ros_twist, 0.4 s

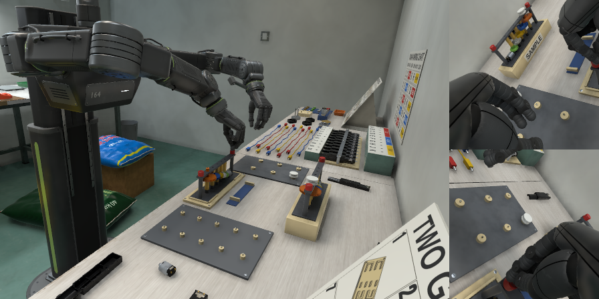R 501 100 99, 0 0 -100, 93 37 0, 0, tips 13 41 102, 21 38 104, 4 39 104, -8 34 51, -18 33 46. L 517 243 139, -8 -12 -99, -84 54 0, 18, tips 13 -24 104, 20 -55 106, 5 -55 105, -8 -34 55, -18 -33 50. Base. Camera 829 -677 377, -39 86 -33, 90 43 6

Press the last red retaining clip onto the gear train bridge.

right_twist: {linear: {x: 0.000, y: 0.000, z: -0.024}, angular: {x: 0.00, y: 0.00, z: 0.00}}
right_gripper: {position: 0.000}
right_thumb: {thumb_x: -0.002, thumb_y: -0.003, thumb_z: 0.003}
right_index: {index_x: -0.001, index_y: 0.002, index_z: 0.001}
right_middle: {middle_x: 0.000, middle_y: 0.004, middle_z: 0.002}
right_ring: {ring_x: 0.000, ring_y: 0.001, ring_z: -0.003}
right_little: {little_x: -0.001, little_y: 0.003, little_z: -0.003}
left_twist: {linear: {x: -0.001, y: 0.000, z: 0.001}, angular: {x: 0.00, y: 0.00, z: 0.00}}
left_gripper: {position: 0.018}
left_thumb: {thumb_x: 0.000, thumb_y: 0.000, thumb_z: 0.000}
left_index: {index_x: 0.000, index_y: 0.000, index_z: 0.000}
left_middle: {middle_x: 0.000, middle_y: 0.000, middle_z: 0.000}
left_ring: {ring_x: 0.000, ring_y: 0.000, ring_z: 0.000}
left_little: {little_x: 0.000, little_y: 0.000, little_z: 0.000}
cmd_vel: {linear: {x: 0.000, y: 0.000}, angular: {z: 0.000}}
